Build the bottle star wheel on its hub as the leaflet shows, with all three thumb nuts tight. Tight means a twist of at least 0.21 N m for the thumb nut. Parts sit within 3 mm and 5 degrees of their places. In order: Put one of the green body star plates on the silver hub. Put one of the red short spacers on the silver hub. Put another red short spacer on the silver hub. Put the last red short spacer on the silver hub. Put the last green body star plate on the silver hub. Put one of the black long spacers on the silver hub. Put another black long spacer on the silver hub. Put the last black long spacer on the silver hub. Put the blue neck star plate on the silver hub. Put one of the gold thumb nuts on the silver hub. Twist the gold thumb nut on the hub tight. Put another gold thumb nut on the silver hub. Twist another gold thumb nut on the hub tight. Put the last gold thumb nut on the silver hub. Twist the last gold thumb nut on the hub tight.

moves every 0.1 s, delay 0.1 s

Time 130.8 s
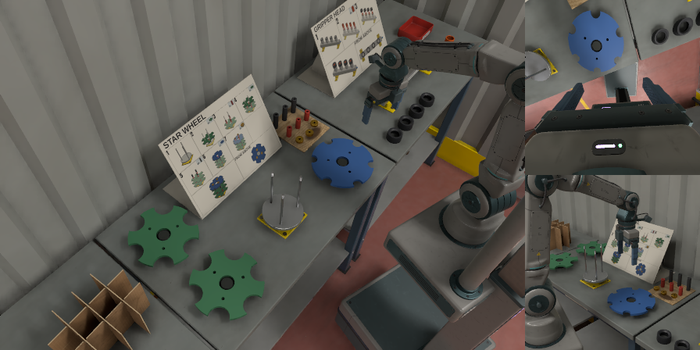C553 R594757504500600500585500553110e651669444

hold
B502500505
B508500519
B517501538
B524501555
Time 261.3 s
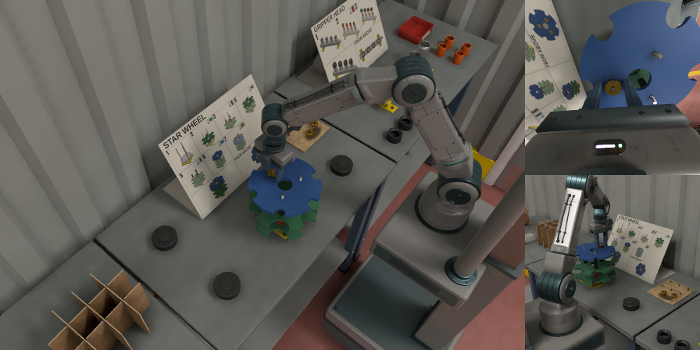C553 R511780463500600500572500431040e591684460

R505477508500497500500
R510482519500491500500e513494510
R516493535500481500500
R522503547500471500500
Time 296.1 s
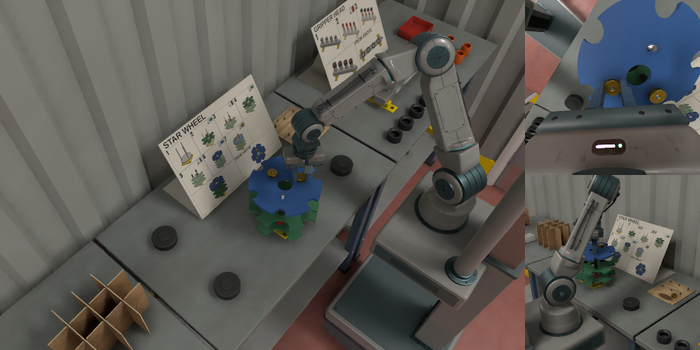C553 R532780459500600499400500507027e608682482

R501499500500557500500
R501499500500557500500
R501499500500558500500
R501499500500558500500
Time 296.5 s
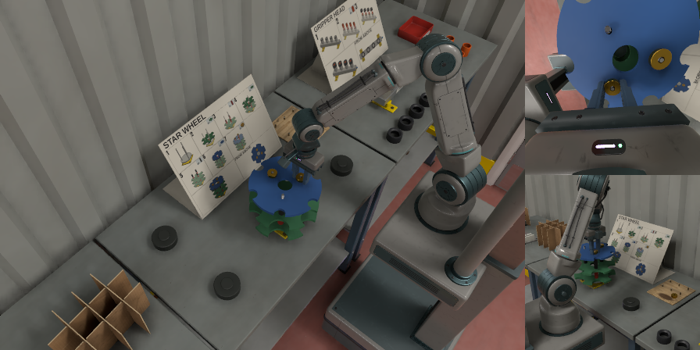C553 R532780459499600499438500578027e608679474

R501499500500557500500
R501499500500557500500
R501499500500558500500
R501499500500558500500
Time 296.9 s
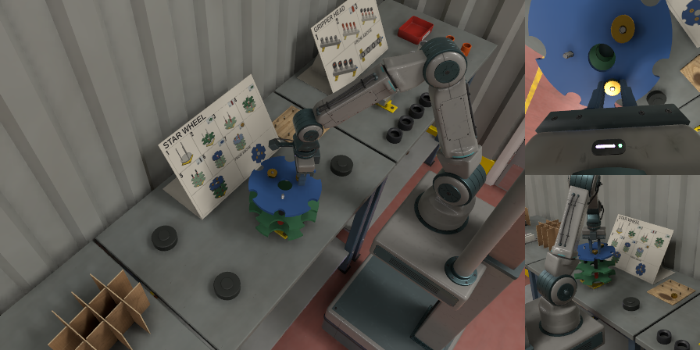C553 R532780459499600500515500599027e608677467

R501499500500557500500
R501499500500557500500
R501499500500557500500e499498492
R501499500500558500500
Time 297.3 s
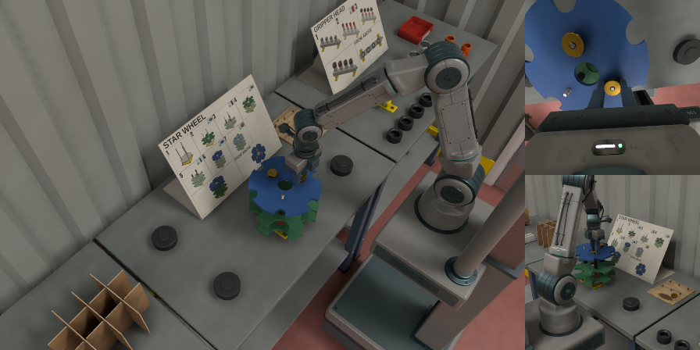C553 R532780459500600500583500556027e608676462

R501499500500558500500
R501499499500557500500
R501499499500557500500
R501499499500558500500
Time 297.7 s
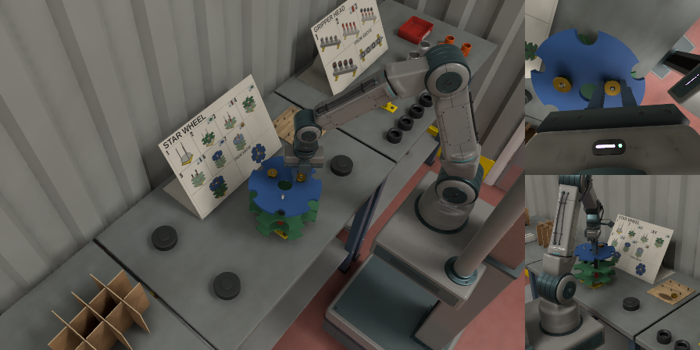C553 R532780459500600500598500478027e607675458

R500499500500558500500
R500499500500558500500
R500499500500555500500
R501499500500537501500
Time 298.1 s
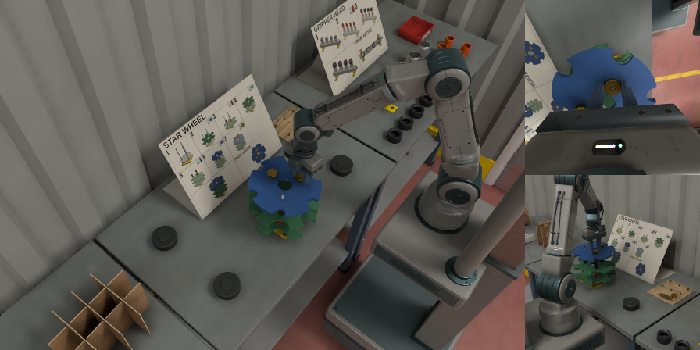C553 R532780459501600500553500415030e607675454

hold
hold
hold
R500499500500513500500
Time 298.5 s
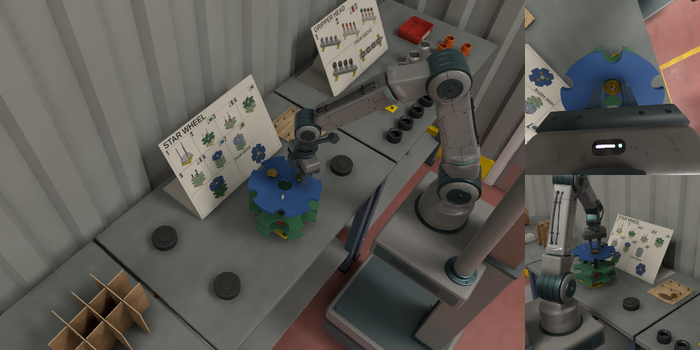C553 R532780459500600500541500409029e607675454

R500499500500524500500
R500499500500524500500
R500500500500519500500
R501500500500516500500e499501492
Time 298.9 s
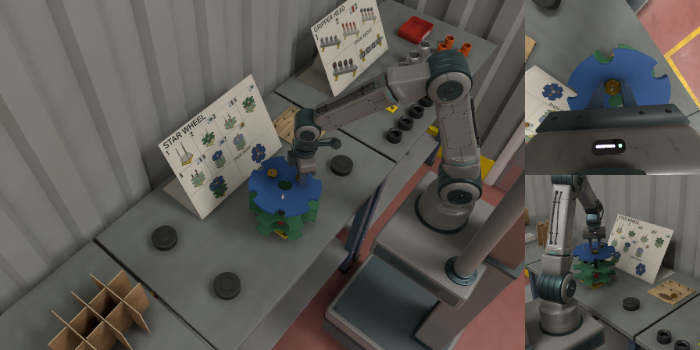C553 R532780459500600500512500401028e607675453

R501500500500515500500e498501483
R500500500500510500500
R500500500500505500500
hold
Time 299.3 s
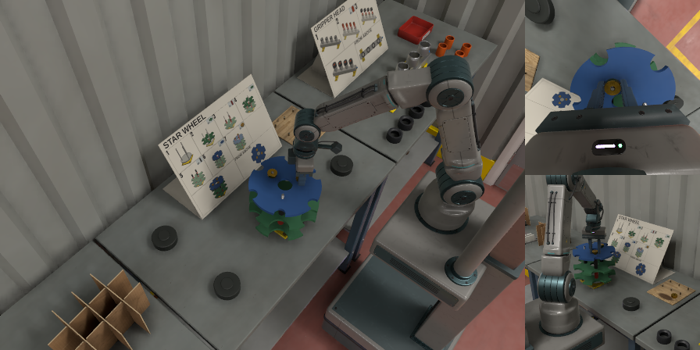C553 R532780459500600500499500400028e607675448

hold
R500500500500501500512
hold
hold
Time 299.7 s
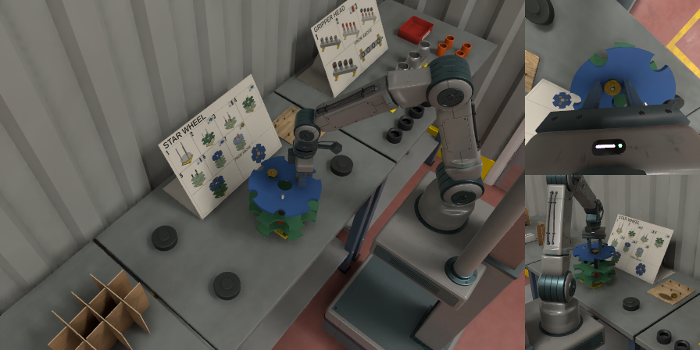C553 R532780459500600500498500400040e607675448

hold
R500497501
R500486502
R501477506500498500500
R505478520500491500500
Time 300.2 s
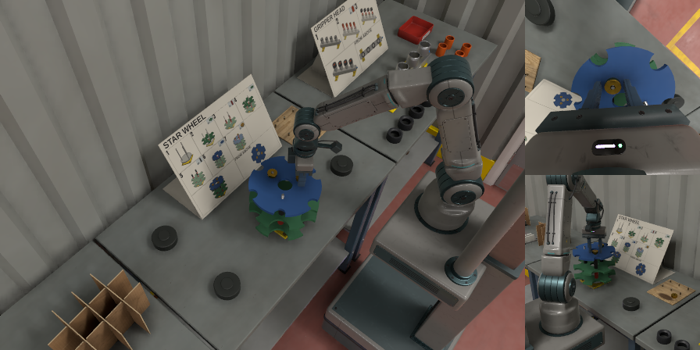C553 R532776459500600500498500400040e609674448

R509488536500482500500
R511499549500472500500
R512507553500464500500
R512512553500460500500
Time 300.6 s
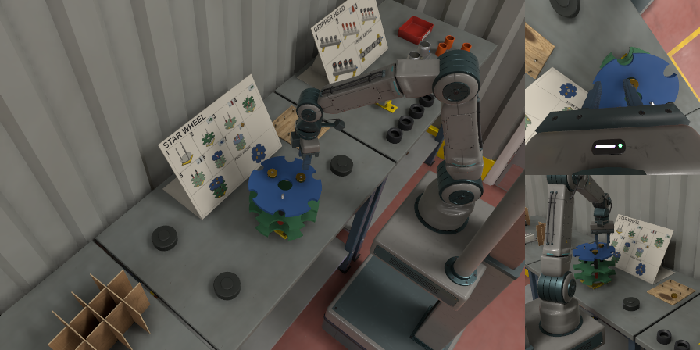C553 R536773475500600500528500404040e611674454

R512514550500458500503
R512515548501457500500
R511515546501456500503
R510516545500455500500
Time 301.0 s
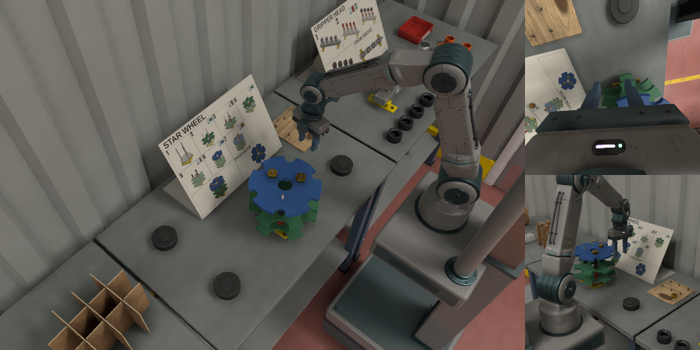C553 R540778496500600500578500437044e608676463

R510517545500454500500
R511518545500454500500
R511519545501453500500
R511521547501452500500
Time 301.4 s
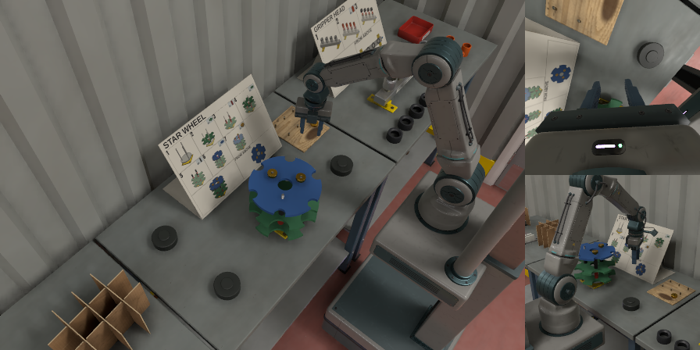C553 R544786514500600500600500497044e606680474

R511522549500451500500
R512524552500450500500
R513527554500451500500
R514531556500454500500
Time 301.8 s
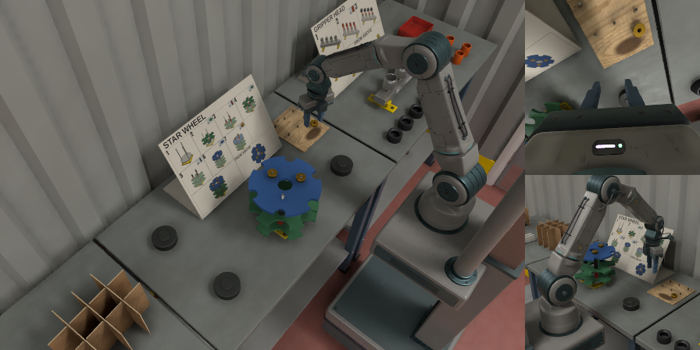C553 R549795535500600500578500563044e605689492

R513533554500460500500
R510531543501473501500
R506525528501486501500
R503513513501495500500
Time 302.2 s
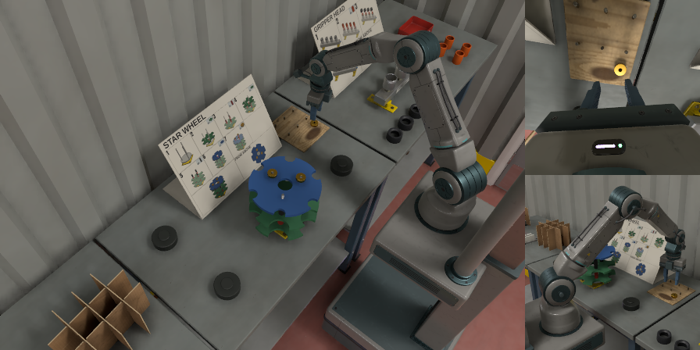C553 R554808556499600499539501592044e606700507

hold
R500500500
R500500499500500500500
R500500500
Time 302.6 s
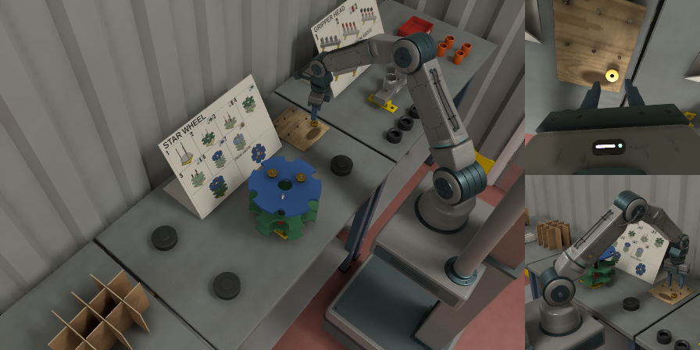C553 R554810558500600500537500593044e606701508

hold
R500502500
R500512500
R500522499
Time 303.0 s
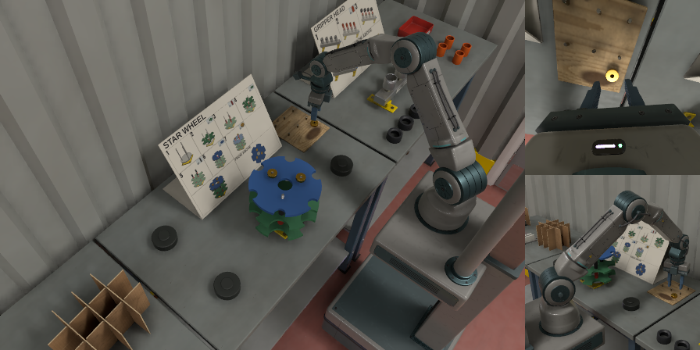C553 R554812558500600500537500593044e605702508

R500525499
R499522500
R499519500
R500516500
